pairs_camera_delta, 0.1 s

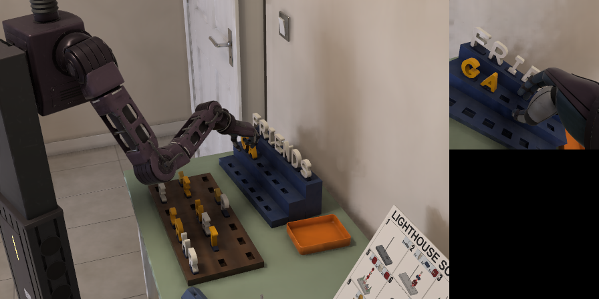R 64 -11 1868, 13 76 64, 92 -34 21, 26, tips 12 20 104, 20 58 105, 5 59 105, -9 34 55, -18 32 49. Base. Camera 1063, -4 -87 -48

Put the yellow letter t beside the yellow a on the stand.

position x=-15 y=+28 z=-37 rotation rx=-1.7 ry=+0.2 rz=+0.9 grip=+1 thumb thumb_x=+0 thumb_y=+0 thumb_z=+0 index index_x=+0 index_y=+0 index_z=+0 middle middle_x=+0 middle_y=+1 middle_z=+0 ring ring_x=+0 ring_y=+0 ring_z=-1 little little_x=+0 little_y=+0 little_z=+0 | base forward=+0 left=+0 turn_left=+0.0
